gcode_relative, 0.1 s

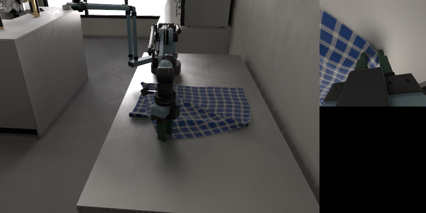R 447 -391 13, 0 1 -100, 32 -95 -1, 32. Camera 1011 -885 540, -67 56 -49, 64 77 0

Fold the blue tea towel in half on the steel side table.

G91 G1 X0.0 Y0.0 Z0.0 A0.0 B0.0 C0.0 S26.6
